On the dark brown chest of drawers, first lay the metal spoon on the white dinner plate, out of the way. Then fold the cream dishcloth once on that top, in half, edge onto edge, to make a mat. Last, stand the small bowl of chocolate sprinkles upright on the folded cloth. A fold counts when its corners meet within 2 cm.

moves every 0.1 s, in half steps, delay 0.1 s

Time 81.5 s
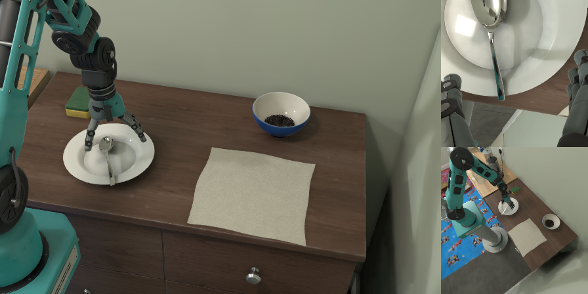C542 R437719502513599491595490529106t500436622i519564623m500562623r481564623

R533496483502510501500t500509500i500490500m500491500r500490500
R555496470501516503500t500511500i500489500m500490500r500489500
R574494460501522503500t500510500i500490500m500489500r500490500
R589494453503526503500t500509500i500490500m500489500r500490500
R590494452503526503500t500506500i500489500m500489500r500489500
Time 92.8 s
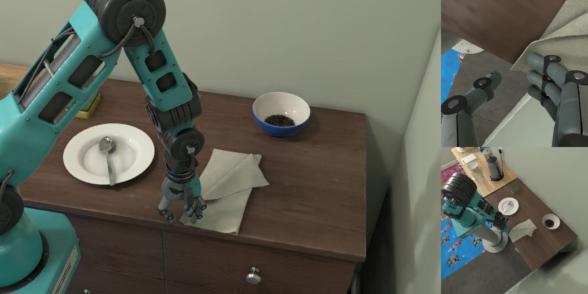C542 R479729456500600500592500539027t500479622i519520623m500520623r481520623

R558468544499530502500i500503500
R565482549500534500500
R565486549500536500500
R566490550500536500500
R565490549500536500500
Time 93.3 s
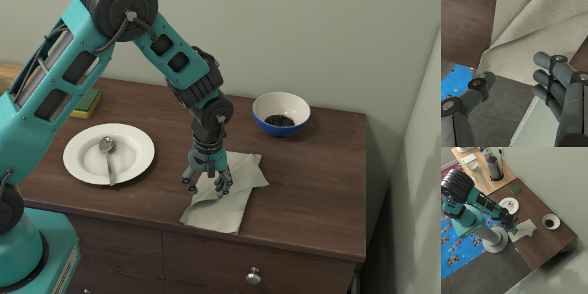C542 R494720467500600500599500513038t500473622i519525623m500526623r481526623

R565492549500536500500
R565496549500536500500
R564498551498534499500
R564500551498534499500
R562502546501534498500
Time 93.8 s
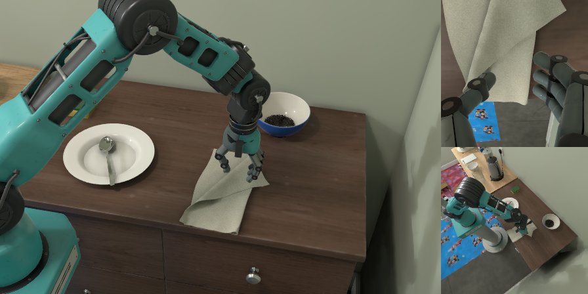C542 R511718480499600500598500479038t500473622i519525623m500526623r481526623

R554502538501530498500
R541502531500522500500
R525502518500514500500
R512502509
R503500503
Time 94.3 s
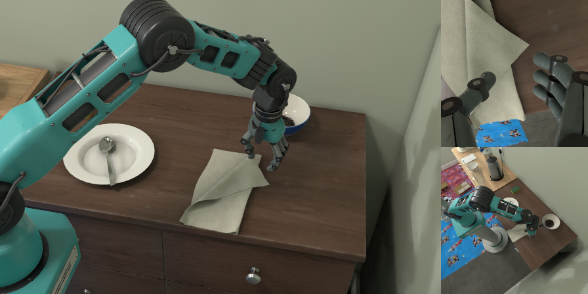C542 R524718489500600500590500457038t500473622i519525623m500526623r481526623

hold
hold
R503520497
R508540497
R510554495
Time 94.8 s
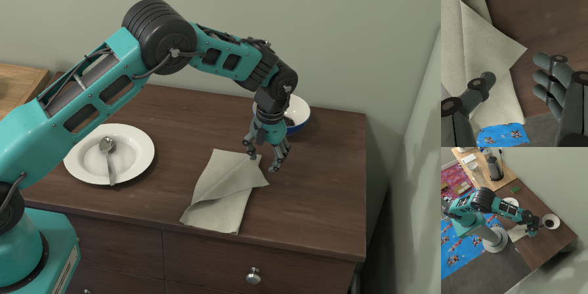C542 R525721489500600500590500456038t500473622i519525623m500526623r481526623

R509556495
R506548496
R503538499
R500530500
R500526500
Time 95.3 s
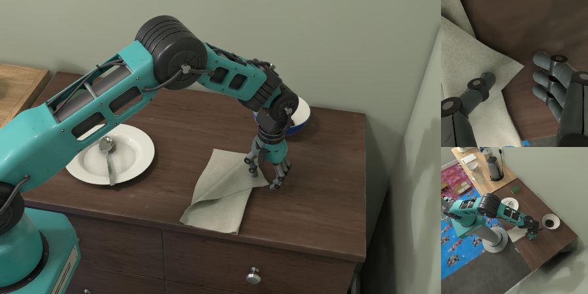C542 R526734489500600500590500456038t500473622i519525623m500526623r481526623

R500516500
hold
hold
R497506501t500503500i500498500m500497500r500497500
R495506502m500498500r500498500
R492506503t500507499i500496499m500497499r500496499
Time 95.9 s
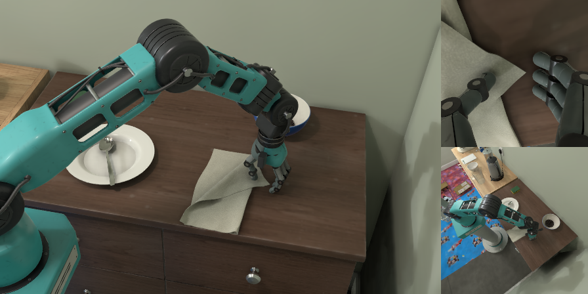C542 R526736489500600500590500456035t500474621i519525623m500524623r481524623

R492504503i500496499m500497499
R493504502t500508498i500495499m500496499r500496499
R493504502t500504500i500497500m500497500r500497500
R493504502t500506499i500496500m500496500r500496500
R495504502t500505499i500496500m500496500r500496500
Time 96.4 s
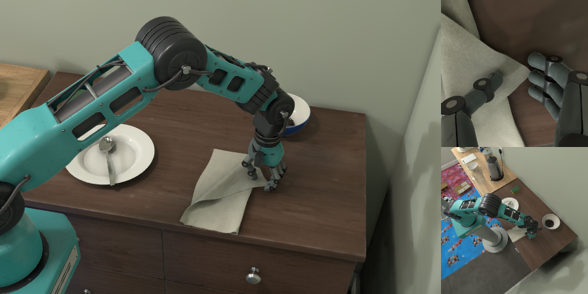C542 R524736490500600500590500456023t500482620i519520622m500520622r481520622

R495504502t500505500i500496500m500496500r500496500
R492502503t500504500i500496500m500497500
Rt500504500i500496500m500497500r500497500
Rt500504500i500496500m500497500r500496500
Ri500496500m500496500
